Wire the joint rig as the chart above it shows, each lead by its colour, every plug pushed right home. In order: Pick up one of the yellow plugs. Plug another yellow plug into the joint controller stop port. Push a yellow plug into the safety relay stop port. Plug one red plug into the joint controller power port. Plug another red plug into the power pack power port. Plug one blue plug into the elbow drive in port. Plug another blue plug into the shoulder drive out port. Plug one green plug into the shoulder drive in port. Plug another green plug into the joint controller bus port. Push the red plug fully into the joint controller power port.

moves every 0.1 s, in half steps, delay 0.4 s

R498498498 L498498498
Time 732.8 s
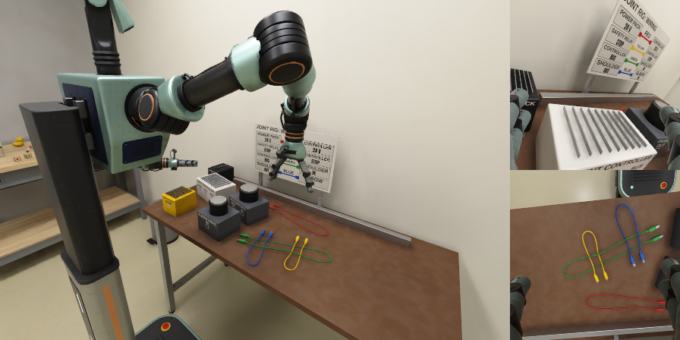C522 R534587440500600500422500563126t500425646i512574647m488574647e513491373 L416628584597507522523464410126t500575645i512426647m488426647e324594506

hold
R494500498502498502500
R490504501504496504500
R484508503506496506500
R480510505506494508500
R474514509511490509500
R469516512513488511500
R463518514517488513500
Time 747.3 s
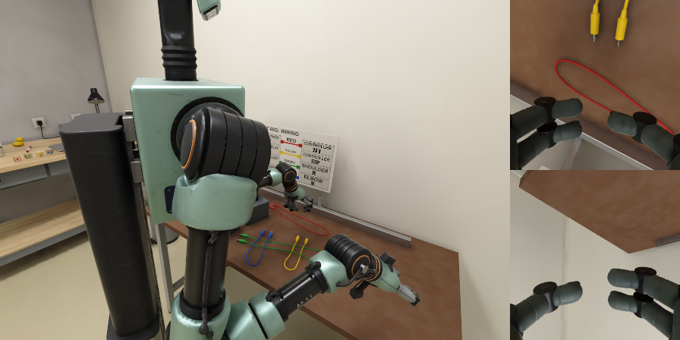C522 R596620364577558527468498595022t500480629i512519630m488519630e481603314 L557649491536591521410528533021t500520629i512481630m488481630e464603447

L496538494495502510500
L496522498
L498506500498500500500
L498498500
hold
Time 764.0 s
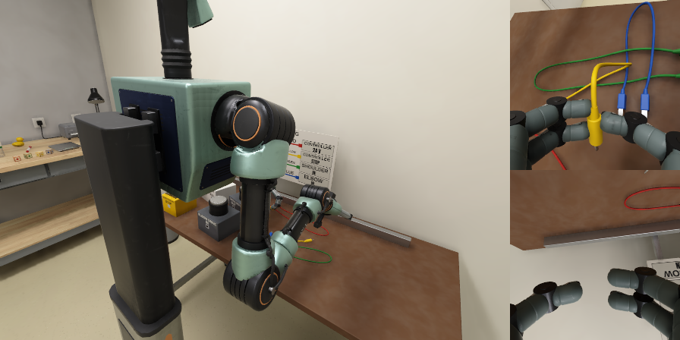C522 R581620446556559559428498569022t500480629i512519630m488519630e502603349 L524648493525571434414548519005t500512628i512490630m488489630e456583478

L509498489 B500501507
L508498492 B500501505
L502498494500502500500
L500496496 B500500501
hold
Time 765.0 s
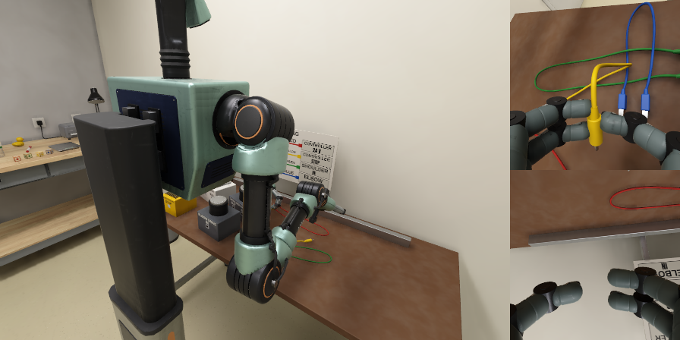C522 R577620454553558562425498566022t500480629i512519630m488519630e503603353 L524648493525571434415548520005t500512628i512490630m488489630e456579480

R485568553477530553500
R487574549475532549500
R486576545472532546500
R488574543472532542500
R490570537472528536500
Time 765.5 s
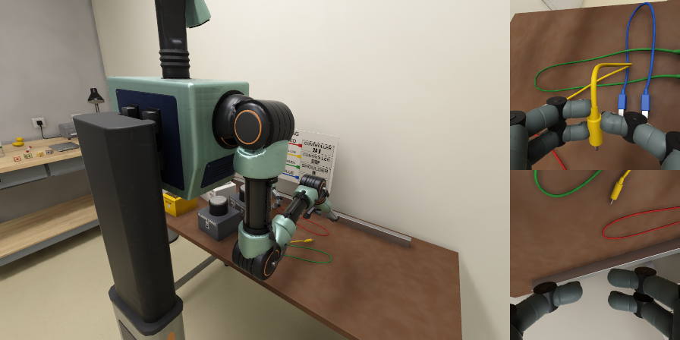C522 R575634462538580545439485578022t500480629i512519630m488519630e505605371 L524648493525571434415548520005t500512628i512490630m488489630e456579480

R492564530472524530500
R491562524475520523500
R493560518481514519500
R495554510487508513500
R498542502492504504500
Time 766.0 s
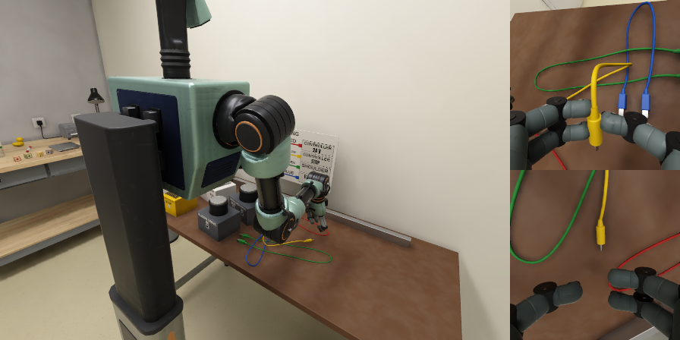C522 R572656474512598514470490595022t500480629i512519630m488519630e517600397 L525648493525571434415548520005t500512628i512490630m488489630e456579479

R498524496
R498506496
hold
hold
hold
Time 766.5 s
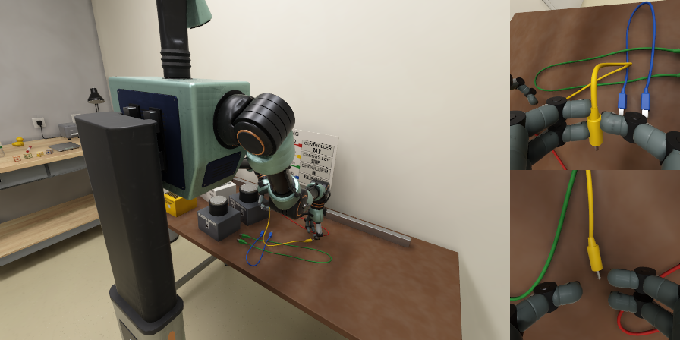C522 R571670477500600499481501598022t500480629i512519630m488519630e528590413 L525648493525571434415548520005t500512628i512490630m488489630e456579479

hold
R484504497500492500500
R472512493500486502500
R470514494500482502500
R476514495502482500500
R484518495
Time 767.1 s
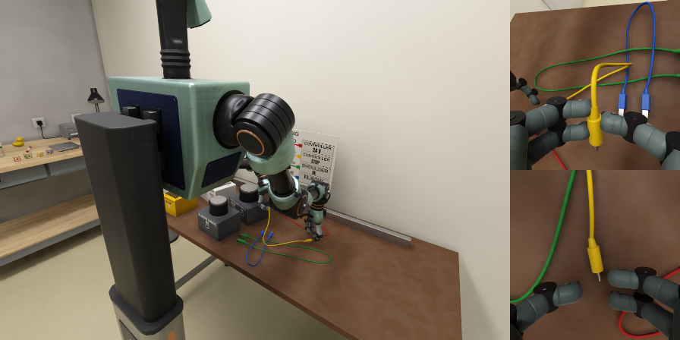C522 R570671477500600500480500598022t500480629i512519630m488519630e529590413 L525648493525571434415548520005t500512628i512490630m488489630e456579479

R492520496500496500500
R496518498
R498516500
R498508498
hold
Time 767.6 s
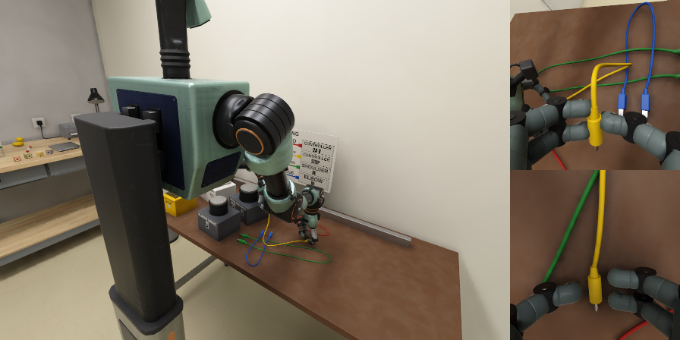C522 R564676476500600500468500595022t500480629i512519630m488519630e525592411 L524648493525571434415548520005t500512628i512490630m488489630e456579479

Rm500500501
Rt500499501
Rt500504501i500497501m500497501
Ri500496501m500496501
Rt500504500i500495500m500495500
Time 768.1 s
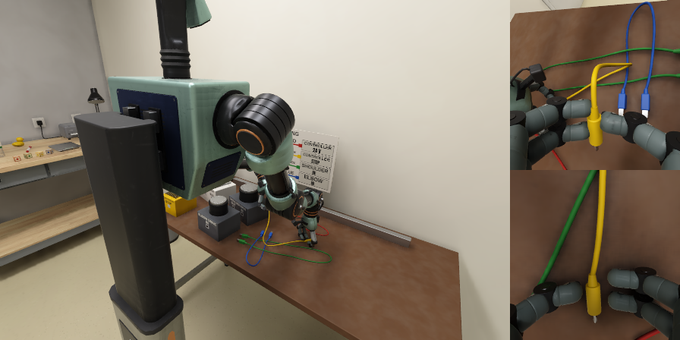C522 R564679476500600500467500594022t500480629i512519630m488519630e526590413 L524648493525571434415548520005t500512628i512490630m488489630e456579479

Rt500503500i500495500m500495500
Rt500503500i500495500m500495500
Ri500495500m500495500
Rt500503500i500495500m500498500
Rt500499500i500499500
Rt500506496i500495497m500494497
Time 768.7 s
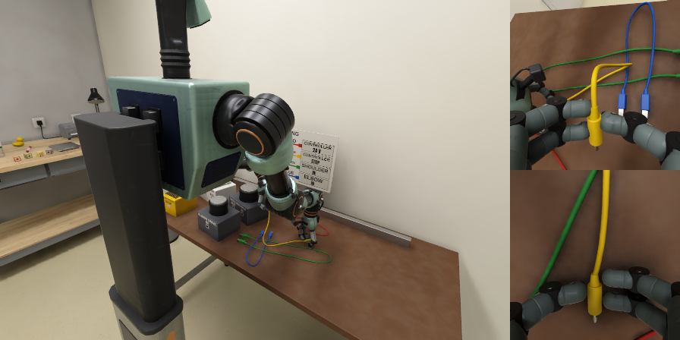C522 R564679476500600500467500594012t500485629i512514630m488513630e526591413 L524648493525571434415548520005t500512628i512490630m488489630e456579479

Rt500512492i500490494m500489494
R498498498t500517489i500486492m500486492
R498488498
R498474498m500486493
R498464498
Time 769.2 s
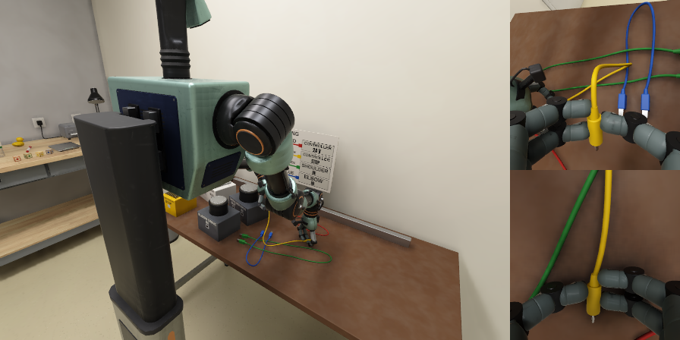C522 R564679476500600500467500594007t500486629i512510630m488511630e526591413 L524648493525571434415548520005t500512628i512490630m488489630e456579479

R498460498m500486492
R500474498t500516490i500487493
R500490498
hold
hold
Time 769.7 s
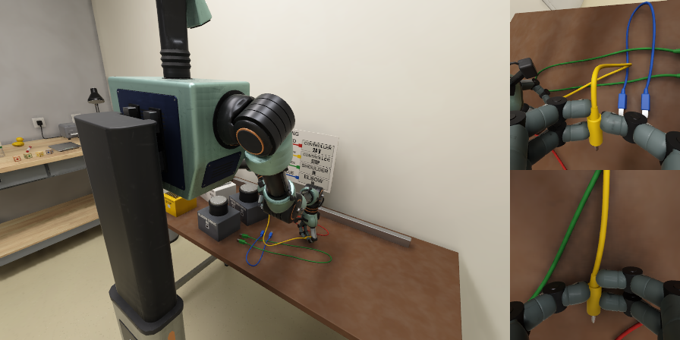C522 R564674476500600500467500594005t500488628i512509630m488510630e524592411 L525648493525571434415548520005t500512628i512490630m488489630e456579479

hold
hold
hold
hold
hold
hold
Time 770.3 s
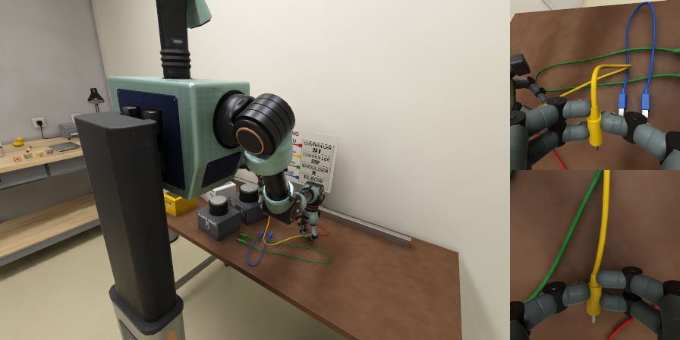C522 R564672476499600500467500594005t500488629i512509630m488510630e524593410 L525648493525571434415548520005t500512628i512490630m488489630e456579479

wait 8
R498468498502500498500 L498476500502500500500
R498436500504498498500 L496452502504500498500
R496418502508496500500 L492438506510498493500
R494410504512494499500 L487432511516496491500
R494402506520492499500 L485428521521494489500
R495394512528488497500 L482422531529492484500
R497390514532486494500 L478418539535490480500
R495388516536484494500 L476414545541488476500
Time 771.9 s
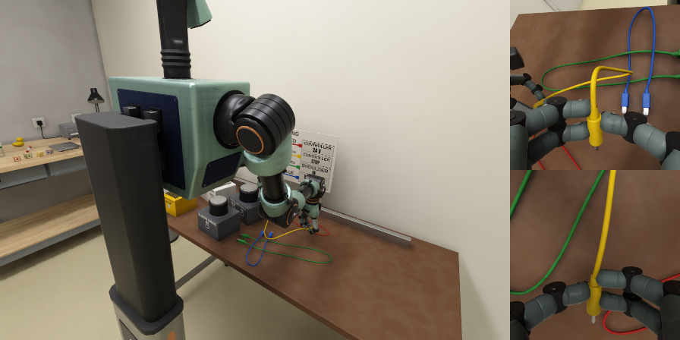C522 R564660477500600504466497594005t500488629i512509630m488510630e520595408 L524640495527573437416549521005t500512628i512490630m488489630e453584475

R495384518540482492500 L475412551545486474500
R495386518542482490500 L473414553547486474500
R495384522545482488500 L471414556551486471500
R493388524547482486500 L471418558552484469500
R493394524549482483500 L471426558552484469500
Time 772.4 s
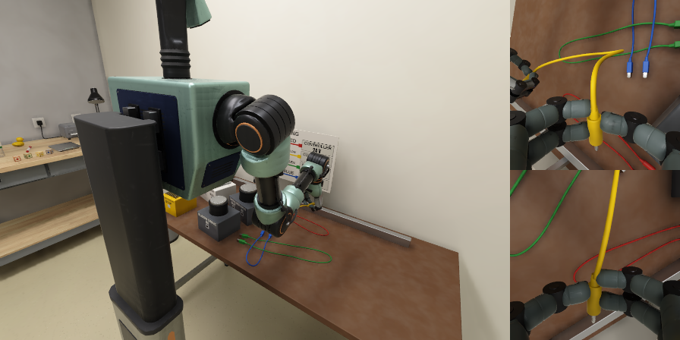C522 R563631481503595530455474585005t500488629i512509630m488510630e516598402 L520618505545582464422556529005t500512628i512490630m488489630e446593466

R493402524549484481500 L473434557550486469500
R495418518539488484500 L476444545541488476500
R497432510524492491500 L485450529527492485500
R498452504512496495500 L493462516516496491500
R500478502 L498480506506498496500
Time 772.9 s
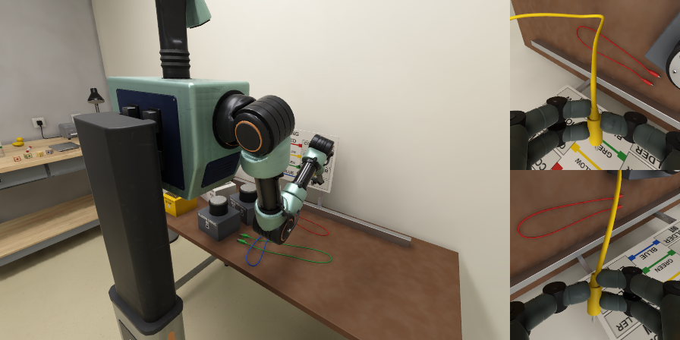C522 R562600489506573568437450559005t500488629i512509630m488510630e517600396 L513596522569572510433558546005t500512628i512490630m488489630e435599462

R500494500
hold
hold
hold
hold
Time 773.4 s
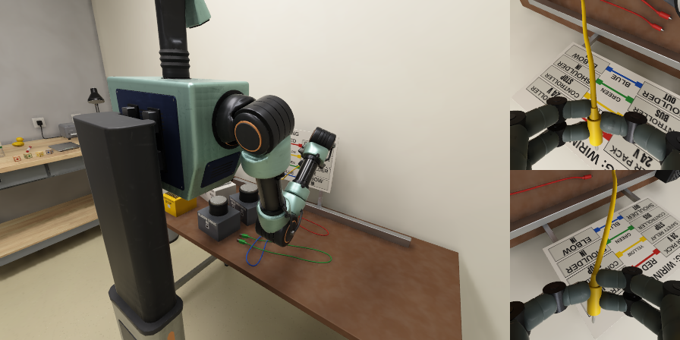C522 R561585492507558581429446544005t500488629i512509630m488510630e519600395 L510585530576558529437555555005t500512628i512490630m488489630e429600463

hold
B500503501
B500510503
B499518505
B499526506
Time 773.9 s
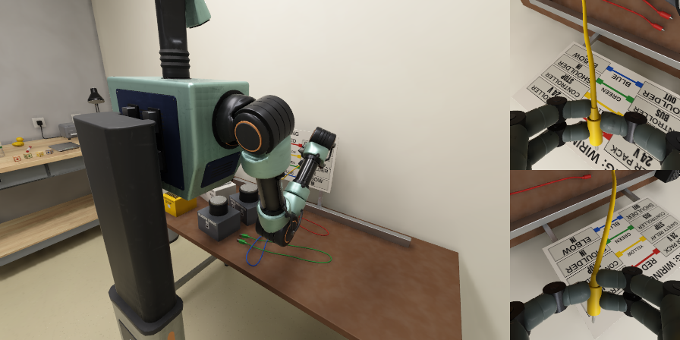C522 R561585492507558581429446544005t500488629i512509630m488510630e519600395 L510585530576558529437555555005t500512628i512490630m488489630e429600462

B499533508
B498540510
B498546512
B498552513
B498556514
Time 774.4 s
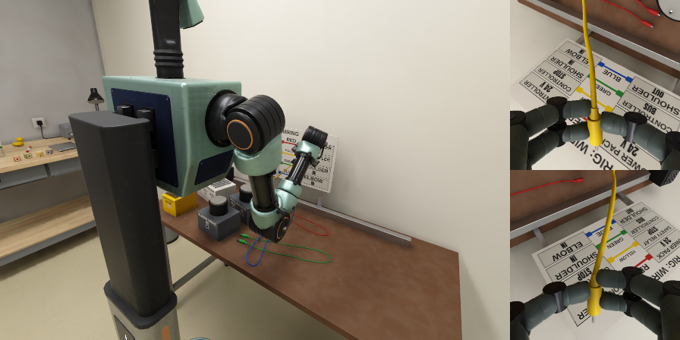C522 R553585498505558582428445543005t500488629i512509630m488510630e513600400 L501584536576558530436555554005t500512628i512490630m488489630e422600466

B497560515
B496565517
B496567517
B497570518
B497571518
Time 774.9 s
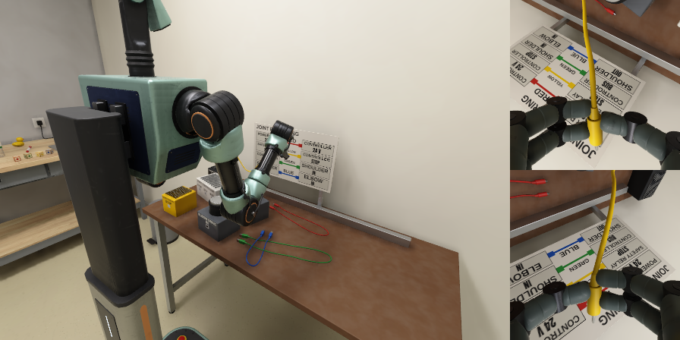C522 R524585519501558582426445540005t500488629i512509630m488510630e491600417 L470585553574558534434555551005t500512628i512490630m488489630e397600479

B497570518
B496570518
B496568517
B497568517
B497562516
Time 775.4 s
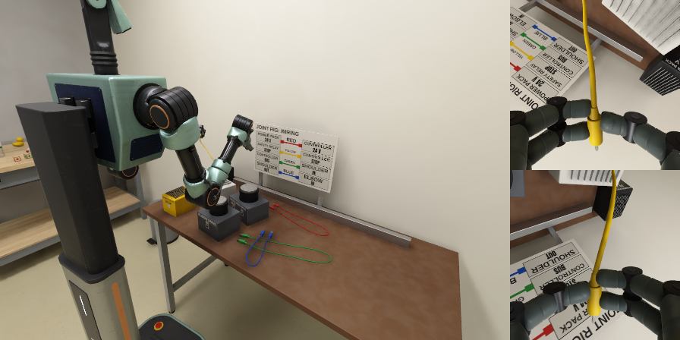C522 R483585544496558582424446535005t500488629i512509630m488510630e458600440 L427585575572558539431555546005t500512628i512490630m488489630e360600496

B497559516
B498555514
B498550512
B498544511
B498538510
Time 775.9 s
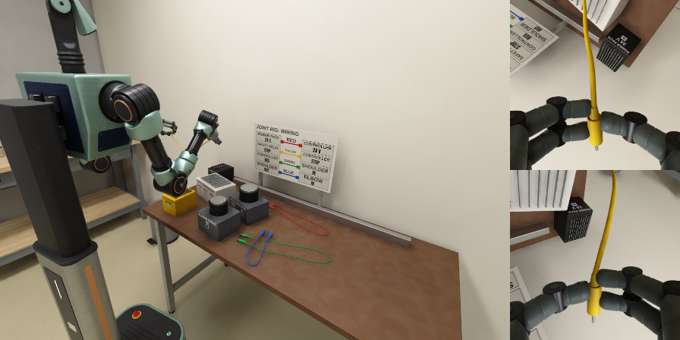C522 R442585566491558581421446530005t500488629i512509630m488510630e423600461 L384585593569557543428556542005t500512628i512490630m488489630e322600510

B499530508
B499523506
B499515504
B500508502
hold
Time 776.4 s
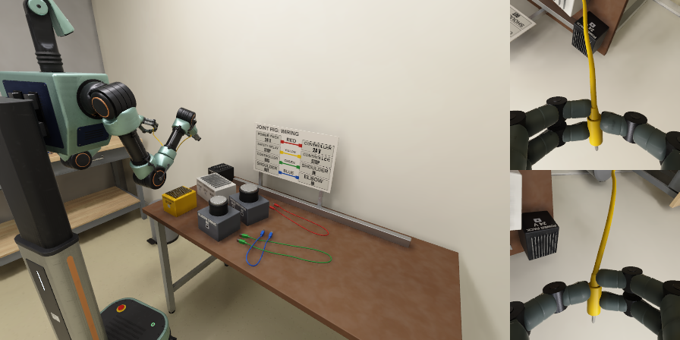C522 R414585579487558581420446526005t500488629i512509630m488510630e398600474 L355585604567557546426556538005t500512628i512490630m488489630e294600518

hold
hold
hold
hold
hold
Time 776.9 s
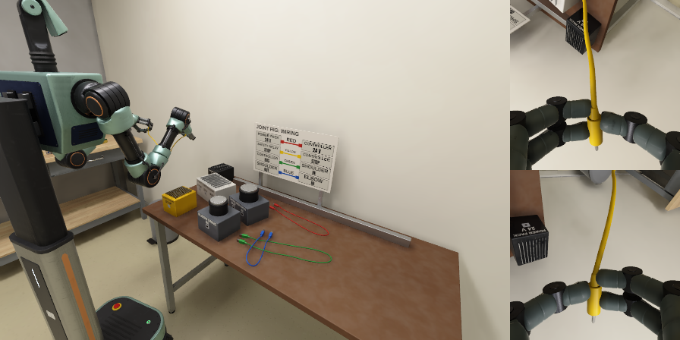C522 R408585582486558580420446525005t500488629i512509630m488510630e391600478 L348585606567558547426555538005t500512628i512490630m488489630e287600520

hold
hold
R500502496498500500500 L500502496
R502526494492502500500 L499524490498500498500
R501554490480502501500 L499552482
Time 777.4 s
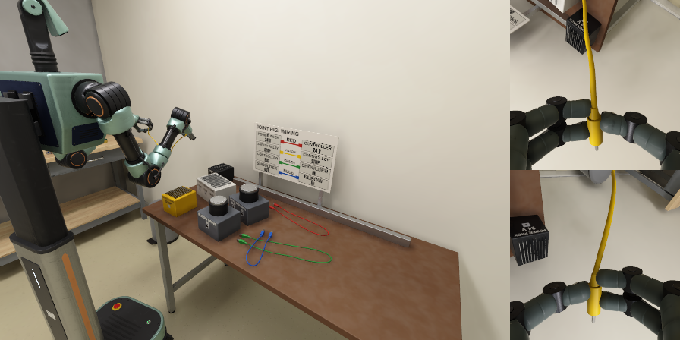C522 R408585582486558580420446525005t500488629i512509630m488510630e391600478 L348585606567558547426555538005t500512628i512490630m488489630e287600520

R505574482460506500500 L498576468494500496500
R507584478446510499500 L498590456490502493500
R507594478442510499500 L498598454488502493500
R507600478442510497500 L498598458490500493500
R509606478444512497500 L500602460490500493500
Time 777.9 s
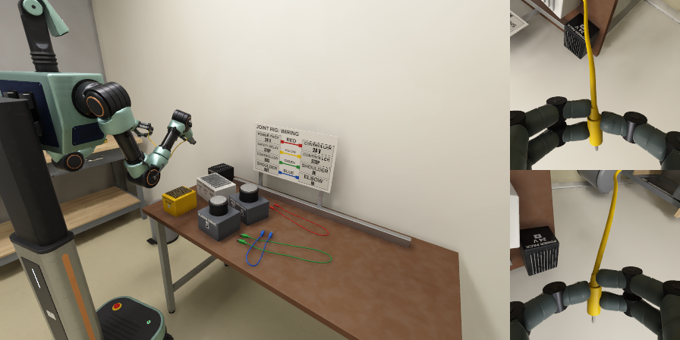C522 R409593580487567573421448533005t500488629i512509630m488510630e390601477 L349593603567558546426557537005t500512628i512490630m488489630e285602516

R507606480450512497500 L500602462492500494500
R507606482456510494500 L500602464492502496500
R505606484460510494500 L500602466492502496500
R503604486466508494500 L499600472494500496500
R503594490476506495500 L497592480496500496500
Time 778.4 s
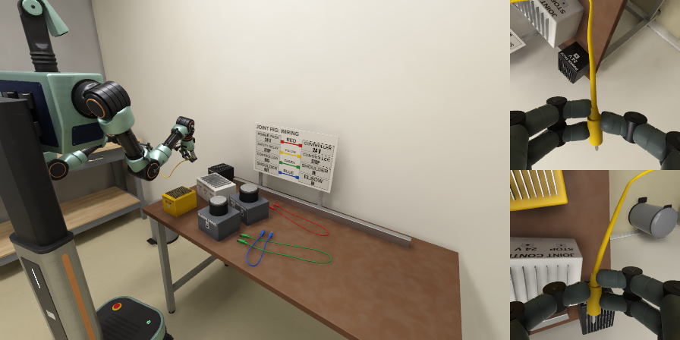C522 R411622574493595530425475562005t500488629i512509630m488510630e387597487 L348620592572558539431565531005t500512628i512490630m488489630e279605498

R502574494488504497500 L497572488
R500556494 L498552494
R500526496500500500500 L500524496
hold
hold
